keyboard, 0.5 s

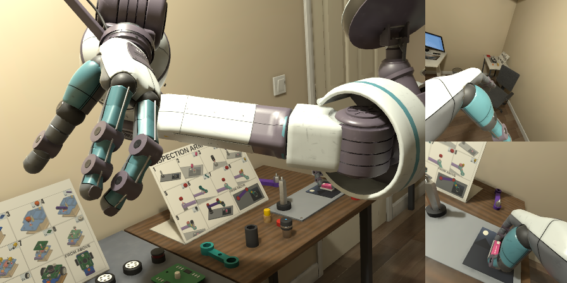R 367 683 1684, -9 98 -17, -69 6 72, 24, tips 22 26 153, 22 87 155, 9 55 81. L -157 137 432, -53 70 -48, -67 0 74, 119, tips 21 14 152, 30 -130 154, 6 -130 154. Base. Camera 720, -3 27 96, 99 10 0

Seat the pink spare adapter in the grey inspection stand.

R> d1 f4 k3 j8 x15 thumb -1 -5 0 index -1 5 0 middle 0 0 3
